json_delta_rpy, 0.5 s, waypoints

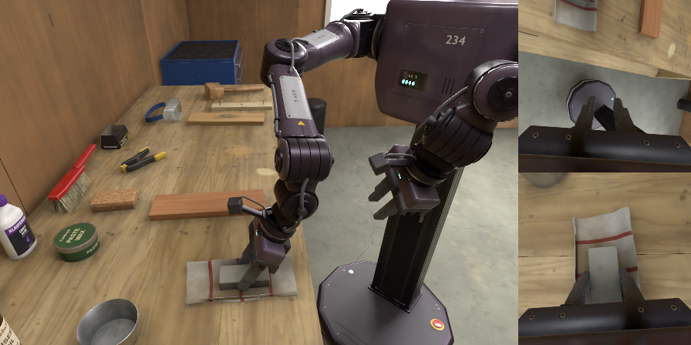R 635 -99 21, 35 -31 -88, -66 -75 0, 45. L 422 57 157, -13 -46 -88, -59 -68 44, 28. Camera 934 250 539, -60 -60 -52, -70 71 -1

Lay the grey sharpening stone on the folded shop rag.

{"right": {"position": {"x": -0.3, "y": -0.7, "z": 5.5}, "rotation": {"roll": -0.1, "pitch": 0.0, "yaw": 0.0}, "grip": 0.60}, "left": {"position": {"x": 0.1, "y": 0.0, "z": 0.0}}}
